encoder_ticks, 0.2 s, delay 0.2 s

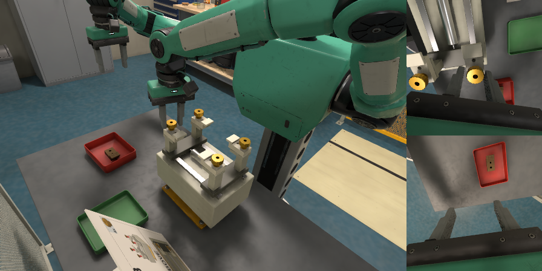R joints 102 79 -75 116 -76 112 -48, 439 -437 329, 0 0 -100, 100 -4 0, 68. L joints 129 -4 -113 97 -50 66 152, 440 -134 266, 0 0 -100, 93 -37 -1, 35. Torso joints 591. Base. Camera 772 279 631, -59 -52 -61, -70 71 7
3206,2946,1190,3368,1183,3325,1505,68,3519,2007,765,3154,1480,2795,3777,35,591,0,0,2048

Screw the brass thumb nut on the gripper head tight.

3206,2946,1190,3368,1183,3325,1504,68,3526,2005,759,3155,1487,2788,3812,35,591,0,0,2048
